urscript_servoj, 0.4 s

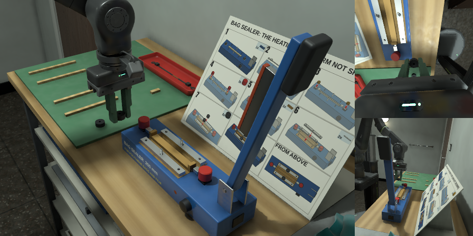R joints -86 35 91 0 54 -101, 161 466 117, 0 0 -100, 11 -99 0, 23. Torso joints 472. Base. Camera 816 198 571, -70 45 -55, 53 85 1
servoj([-1.4948, 0.6140, 1.5828, -0.0011, 0.9412, -1.7612])
rq_move(201)
set_torso([0.472])
set_base([0.000, 0.000, 0.0000])

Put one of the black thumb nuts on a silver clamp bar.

servoj([-1.4170, 0.6524, 1.5129, 0.0006, 0.9705, -2.1440])
rq_move(254)
